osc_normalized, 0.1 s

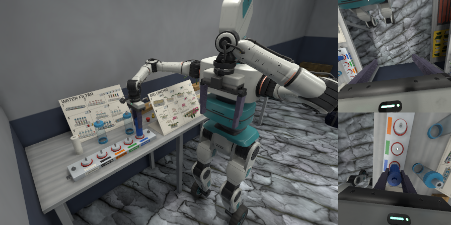R 444 -361 923, 1 0 -100, 0 -100 0, 41. L 406 170 1186, 0 0 -100, 0 100 0, 128. Base. Camera 908 478 1516, -57 -66 -48, -75 66 -2

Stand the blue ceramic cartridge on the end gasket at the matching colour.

[0.000, 0.000, -0.003, 0.000, 0.000, 0.000, 0.52, 0.000, 0.000, 0.000, 0.000, 0.000, 0.000, -1.00, 0.000, 0.000, 0.000]
